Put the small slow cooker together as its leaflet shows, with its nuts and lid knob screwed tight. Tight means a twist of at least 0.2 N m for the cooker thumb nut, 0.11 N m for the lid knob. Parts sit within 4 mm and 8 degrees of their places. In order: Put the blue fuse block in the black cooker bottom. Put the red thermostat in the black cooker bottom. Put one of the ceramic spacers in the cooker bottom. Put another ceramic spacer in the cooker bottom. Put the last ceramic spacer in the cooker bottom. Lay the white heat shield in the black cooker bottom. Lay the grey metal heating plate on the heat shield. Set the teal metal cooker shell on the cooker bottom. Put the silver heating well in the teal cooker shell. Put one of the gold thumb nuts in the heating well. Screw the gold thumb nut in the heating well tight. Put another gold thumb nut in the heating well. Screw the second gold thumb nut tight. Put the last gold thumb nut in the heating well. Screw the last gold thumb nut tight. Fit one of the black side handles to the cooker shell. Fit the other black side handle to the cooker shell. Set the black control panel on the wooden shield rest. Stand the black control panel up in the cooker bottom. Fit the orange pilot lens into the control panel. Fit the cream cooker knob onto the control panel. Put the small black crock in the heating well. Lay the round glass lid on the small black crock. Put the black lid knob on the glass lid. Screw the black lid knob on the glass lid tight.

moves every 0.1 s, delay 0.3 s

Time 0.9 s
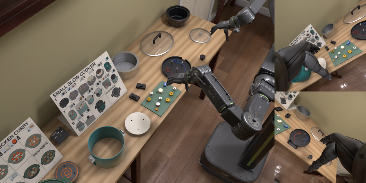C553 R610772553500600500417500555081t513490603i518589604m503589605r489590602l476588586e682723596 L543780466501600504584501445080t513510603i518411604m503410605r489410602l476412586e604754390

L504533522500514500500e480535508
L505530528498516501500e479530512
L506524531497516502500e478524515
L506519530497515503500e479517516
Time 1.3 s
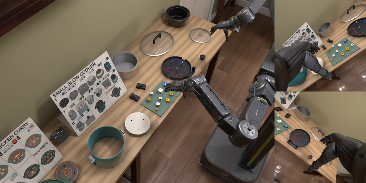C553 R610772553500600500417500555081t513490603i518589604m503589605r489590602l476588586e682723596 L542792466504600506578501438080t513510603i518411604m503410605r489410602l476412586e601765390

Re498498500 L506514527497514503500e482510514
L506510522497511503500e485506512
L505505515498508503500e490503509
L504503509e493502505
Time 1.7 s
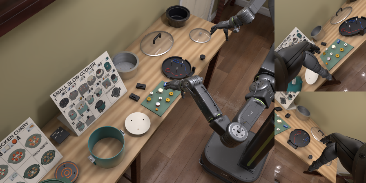C553 R610772553500600500417500555081t513490603i518589604m503589605r489590602l476588586e682723596 L543800475503600503566500425080t513510603i518411604m503410605r489410602l476412586e594771394

Le496500504
hold
hold
hold
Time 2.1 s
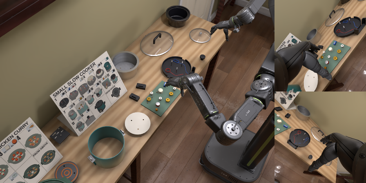C553 R610772553500600500417500555081t513490603i518589604m503589605r489590602l476588586e682723596 L544802480500600500560500420080t513510603i518411604m503410605r489410602l476412586e592772396

hold
hold
hold
L502498500
L503498500
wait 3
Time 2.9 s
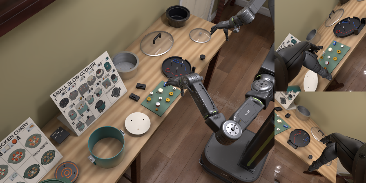C553 R610772553500600500417500555081t513490603i518589604m503589605r489590602l476588586e682723596 L544802480500600500559500420080t513510603i518411604m503410605r489410602l476412586e592772396

hold
R502501499499500500500
R503503494494501500500
R504508485485502499500
R506512474474504497500e499511509
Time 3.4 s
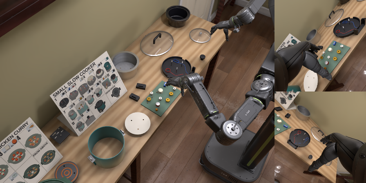C553 R610772553500600500417500555081t513490603i518589604m503589605r489590602l476588586e682723596 L545802480500600500559500420080t513510603i518411604m503410605r489410602l476412586e592772396

R509514461462507495500e499516512
R512511449449511492500e499521515
R514502439438517487500e500527519
R514487434428522482500e500532521
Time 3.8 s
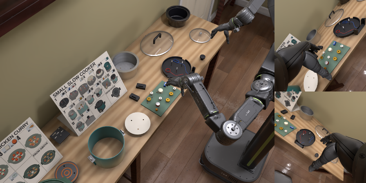C553 R611776546502597478419515557081t513490603i518589604m503590605r489590602l476588586e681725598 L545802480500600500559500420080t513510603i518411604m503410605r489410602l476412586e592772396

R512469435420528476500e501536522
R506451443415533469500e503538522
R497437458411537461500e504538520
R485429478410539454500e504537518
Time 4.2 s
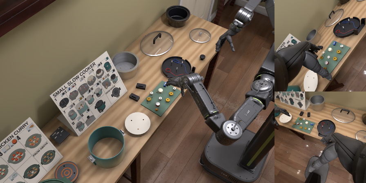C553 R615773523504558419437565543081t513490603i518589604m503590605r489590602l476588586e681734604 L545802480500600500559500420080t513510603i518411604m503410605r489410602l476412586e592772396

R472429501411540448500e504536516
R460439525413541443500e504535514
R451458546415542438500e504534512
R447483562418542434500e504532510
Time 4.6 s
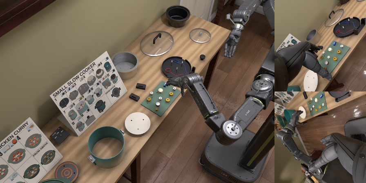C553 R611750512471472408483596477081t513490603i518589604m503590605r489590602l476588586e682744609 L545802480500600500559500420080t513510603i518411604m503410605r489410602l476412586e592772396

R450513571421542430500e505531509
R459542572426542428500e505530508
R473567567432540426500e506528507
R491584557439538426500e506527506
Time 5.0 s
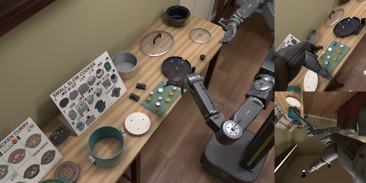C553 R593739530413459474507541409081t513490603i518589604m503590605r489590602l476588586e684753613 L545802480500600500559500420080t513510603i518411604m503410605r489410602l476412586e592772396

R510592544446536427500e506525505
R528592530454533430500e505521503
R542586517461529433500e506517503
R550574507467524438500e505515502
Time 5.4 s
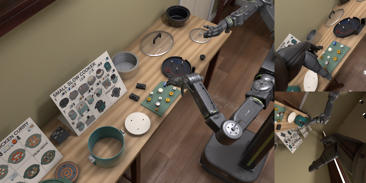C553 R586765550408535519472478406081t513490603i518589604m503590605r489590602l476588586e686762615 L545802480500600500559500420080t513510603i518411604m503410605r489410602l476412586e592772396

R554560500473520445500e504514501
R552546497479516452500e505512502
R547534495484512460500e503510501 L501499500
R538523495489508469500
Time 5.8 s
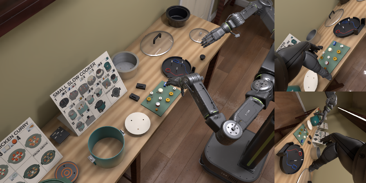C553 R600791554459590513432479430081t513490603i518589604m503590605r489590602l476588586e688767616 L545802480500600500559500420080t513510603i518411604m503410605r489410602l476412586e592772396

R527514496493505479500
hold
R508503499
hold
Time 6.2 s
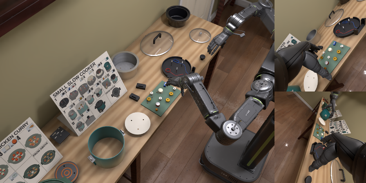C553 R614801553495600501420497440081t513490603i518589604m503590605r489590602l476588586e689770616 L545802480500600500559500420080t513510603i518411604m503410605r489410602l476412586e592772396

hold
hold
hold
hold
hold
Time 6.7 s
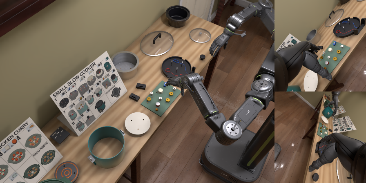C553 R616802552500600500420500441081t513490603i518589604m503590605r489590602l476588586e689770616 L544802480500600500559500420080t513510603i518411604m503410605r489410602l476412586e592772396

R503499500
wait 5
Lr500504501
Li501500500m501500500r500524499l501513505
Li502500500r501551481l504539502
Lm502500500r502550460l506553481
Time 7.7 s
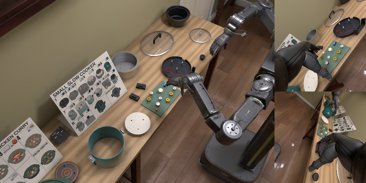C553 R617802552500600500420500441081t513490603i518589604m503590605r489590602l476588586e689770616 L544802480500600500559500420080t513510603i518411604m503410605r489411602l476412586e592772396

Lr503529457l505540461
Lr502507471l503517465
Lr500500489l501501483
Lr500499497l500499494
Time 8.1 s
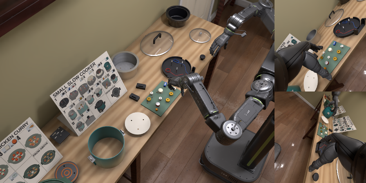C553 R617802552500600500420500441081t513490603i518589604m503590605r489590602l476588586e689770616 L544802480500600500559500420080t513510603i520411604m505410605r492466567l482467570e592772396

L501502503500499500500t500496501i500507501m500504500r500500499l500499497
L500508512500495500500t500490501i500513501m500510500
L499517524500490500500t500489501i500514501m500512500
L498528537500485500500t500487500i500511500m500512500
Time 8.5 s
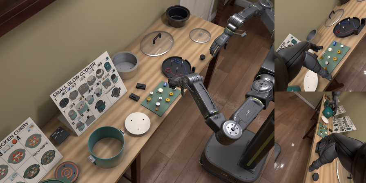C553 R617802552500600500420500441081t513490603i518589604m503590605r489590602l476588586e689770616 L544802480500600500560500420080t513510603i520413605m505411605r492466556l482467551e592772396

L496535548500481500500t500488500i500511500m500512500
L496539555500479501500t500488500i500511500m500512500
L495540559500479501500t500487500i500511500m500512500
L496540560500479501500t500490500i500505500m500507500e469524561
